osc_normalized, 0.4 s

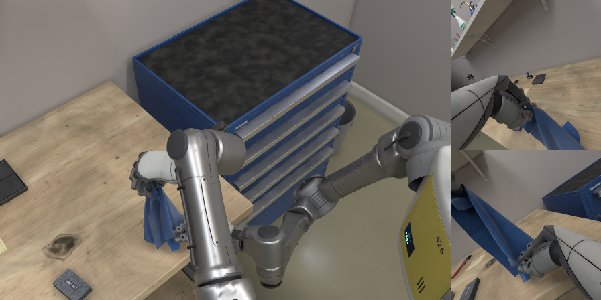R 648 -107 958, 89 24 -38, 26 -96 0, 0, tips 17 41 136, 26 53 135, 7 54 137, -11 51 132. L 687 -113 1158, 19 -14 -97, -97 9 -21, 0, tips 18 -46 133, 25 -61 135, 7 -60 134, -11 -56 131. Camera 518 481 1964, 2 -65 -76, -100 -4 1

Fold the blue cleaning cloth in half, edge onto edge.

[0.002, -0.093, 0.016, -0.057, 0.041, 0.055, 1.00, 0.000, 0.000, 0.000, 0.000, 0.000, 0.000, 0.000, 0.000, 0.000, 0.000, 0.000, 0.000, 0.000, 0.000, 0.000, 0.000, 0.000, 0.000, 1.00, 0.000, 0.000, 0.000, 0.000, 0.000, 0.000, 0.000, 0.000, 0.000, 0.000, 0.000, 0.000]
